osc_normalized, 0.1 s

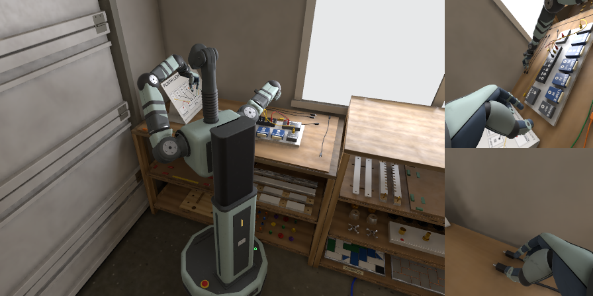R 517 -663 57, 59 40 -70, 56 -83 0, 11, tips 12 23 104, 13 57 105, 6 37 62, -8 34 55. L 456 -167 328, 0 0 -100, -30 95 0, 13, tips 13 -21 104, 13 -57 105, 5 -37 62, -9 -34 55. Base. Camera -857 584 996, 66 -47 -58, -59 -81 -3

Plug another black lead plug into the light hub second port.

[0.028, 0.023, -0.038, 0.001, 0.010, 0.011, 0.73, 0.000, 0.000, 0.000, 0.000, 0.000, 0.000, 0.000, 0.000, 0.000, 0.000, 0.000, 0.000, 0.000, 0.000, 0.000, 0.000, 0.000, 0.000, 0.67, 0.000, 0.000, 0.000, 0.000, 0.000, 0.000, 0.000, 0.000, 0.000, 0.000, 0.000, 0.000, 0.000, 0.000, 0.000]
